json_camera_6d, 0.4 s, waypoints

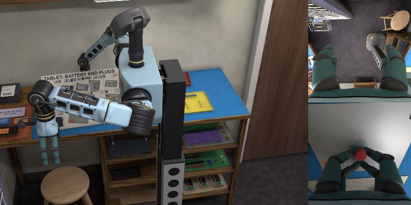R -409 -71 2386, -1 81 59, 99 -9 14, 5, tips 19 -8 129, 19 13 130, -19 7 127, -19 -3 127. L -342 153 1295, 0 81 59, -16 -58 80, 112, tips 19 66 131, 19 -66 131, -19 -66 131, -19 66 131. Base. Camera 2227, 1 -81 -59
{"right": {"position": [-0.409, -0.071, 2.386], "rotation": [-0.164, -0.582, 0.796, 0.987, -0.092, 0.135], "gripper": 0.005, "thumb": [0.019, -0.008, 0.129], "index": [0.019, 0.013, 0.130], "middle": [-0.019, 0.007, 0.127], "ring": [-0.019, -0.003, 0.127]}, "left": {"position": [-0.342, 0.153, 1.295], "rotation": [-0.987, 0.089, -0.131, -0.158, -0.581, 0.799], "gripper": 0.112, "thumb": [0.019, 0.066, 0.131], "index": [0.019, -0.066, 0.131], "middle": [-0.019, -0.066, 0.131], "ring": [-0.019, 0.066, 0.131]}, "base": [0.000, 0.000, 0.000]}

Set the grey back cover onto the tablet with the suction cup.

{"right": {"position": [-0.408, -0.073, 2.385], "rotation": [-0.163, -0.581, 0.797, 0.987, -0.092, 0.135], "gripper": 0.000, "thumb": [0.019, 0.014, 0.117], "index": [0.019, -0.021, 0.108], "middle": [-0.019, -0.019, 0.109], "ring": [-0.019, 0.023, 0.108]}, "left": {"position": [-0.342, 0.153, 1.296], "rotation": [-0.987, 0.088, -0.131, -0.158, -0.581, 0.799], "gripper": 0.112, "thumb": [0.019, 0.066, 0.131], "index": [0.019, -0.066, 0.131], "middle": [-0.019, -0.066, 0.131], "ring": [-0.019, 0.066, 0.131]}, "base": [0.000, 0.000, 0.000]}
